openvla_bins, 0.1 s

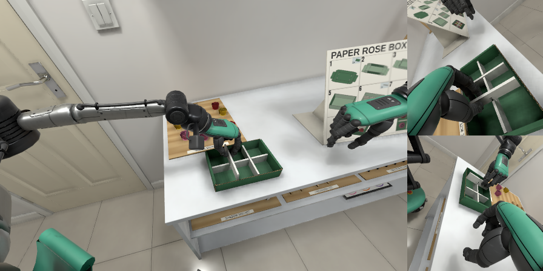R 370 23 389, -4 73 68, -100 -8 3, 25, tips 14 19 125, 15 75 125, 7 43 74, -10 40 66, -22 40 59. L 77 54 456, 17 71 68, -95 29 -6, 2, tips 16 -39 124, 24 -55 125, 6 -56 125, -10 -42 60, -21 -40 54. Base. Head 23 29. Camera 1192, -10 -73 -67

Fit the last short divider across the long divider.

128 128 128 128 128 128 67 128 128 128 128 128 128 128 128 128 128 128 128 128 128 128 128 131 131 128 128 128 0 128 128 128 128 128 128 128 128 128 128 128 128 128 128 128 128 128 128 128 128
